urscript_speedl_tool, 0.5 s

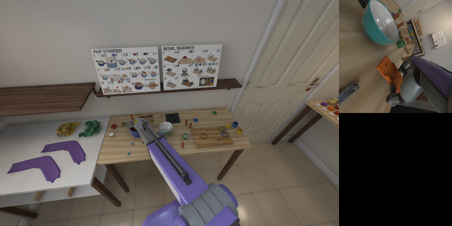R -74 855 551, 10 93 -36, 97 0 26, 17, tips 16 22 105, 17 76 104, 7 33 78, -8 30 71, -16 30 62. Base. Camera 892, 0 69 73, 100 0 0

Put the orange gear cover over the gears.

speedl(in_tool([-0.018, -0.001, -0.048, -0.01, 0.00, -0.02]), a=5)
rq_move(249)
set_thumb([0.000, 0.000, 0.000])
set_index([0.000, 0.000, 0.000])
set_middle([0.000, -0.001, -0.011])
set_ring([0.000, -0.001, -0.010])
set_little([-0.001, 0.000, -0.005])
set_base([0.000, 0.000, 0.000])
